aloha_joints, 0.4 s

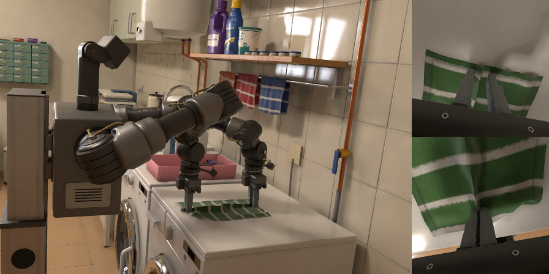R joints 115 -9 -115 108 -56 13 26, 407 37 864, 4 0 -100, 1 -100 0, 2. L joints 103 -9 -127 47 -65 31 -28, 672 48 867, 10 0 -99, 2 -100 0, 20. Torso joints 637. Base. Camera -50 -1242 1375, 36 92 -18, 93 -35 8
[1.802, -0.159, -2.220, 0.829, -1.129, 0.535, -0.482, 0.18, 2.011, -0.164, -2.006, 1.890, -0.974, 0.230, 0.450, 0.02, 0.637, 0.000, 0.000, 0.000]

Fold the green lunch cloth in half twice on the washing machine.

[1.801, -0.177, -2.226, 0.809, -1.131, 0.548, -0.482, 0.33, 2.009, -0.165, -2.007, 1.889, -0.974, 0.227, 0.450, 0.00, 0.637, 0.000, 0.000, 0.000]
